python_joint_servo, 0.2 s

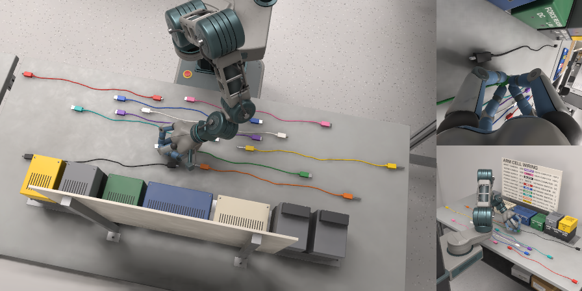R joints 17 -55 38 120 50 36 139, 534 -83 46, 10 -71 -70, -63 -59 51, 12, tips 0 -20 156, 10 0 152, 0 10 152, -21 0 156. Torso joints 582. Base. Camera 927 152 1248, -33 -5 -94, -17 98 1
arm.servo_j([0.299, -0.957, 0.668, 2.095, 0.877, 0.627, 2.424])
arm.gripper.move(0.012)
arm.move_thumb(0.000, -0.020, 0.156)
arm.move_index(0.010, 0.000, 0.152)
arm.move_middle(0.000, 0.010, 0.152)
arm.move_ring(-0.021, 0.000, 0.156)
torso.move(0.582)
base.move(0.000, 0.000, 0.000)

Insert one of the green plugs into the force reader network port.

arm.servo_j([0.346, -1.011, 0.566, 2.206, 0.883, 0.536, 2.336])
arm.gripper.move(0.000)
arm.move_thumb(0.000, -0.010, 0.151)
arm.move_index(0.006, 0.000, 0.149)
arm.move_middle(0.000, 0.006, 0.149)
arm.move_ring(-0.004, 0.000, 0.148)
